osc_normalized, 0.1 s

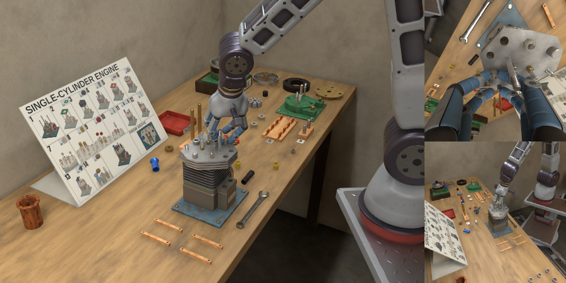R 671 -217 193, 7 -28 -96, 98 21 1, 9, tips 18 -14 147, 18 11 145, -18 15 147, -18 -9 145. Base. Camera 755 752 761, -5 -85 -52, -100 6 0

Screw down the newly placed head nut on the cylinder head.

[-0.019, 0.000, -0.002, 0.038, -0.016, -0.261, 1.00, 0.000, 0.000, 0.000, 0.000, 0.000, 0.000, 0.000, -0.014, -0.008, 0.000, 0.000, 0.000, 0.001, 0.001, 0.001]
